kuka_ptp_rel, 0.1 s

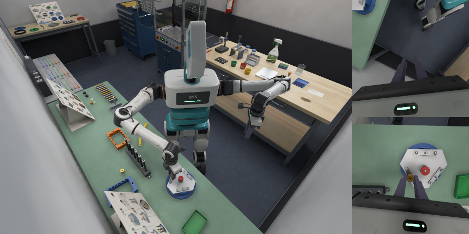R joints 101 33 -112 95 -81 73 -59, 482 -154 928, 0 0 -100, 88 47 0, 24. L joints 131 66 -108 119 -66 100 128, 355 294 1112, 0 0 -100, -97 26 0, 28. Torso joints 399. Base. Camera 997 -174 1935, -70 6 -71, 8 100 0

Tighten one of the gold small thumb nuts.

R: PTP_REL {A1 0.14, A2 -0.04, A3 -0.19, A4 0.04, A5 0.09, A6 -0.14, A7 11.04}
R: GRIP(0.5)
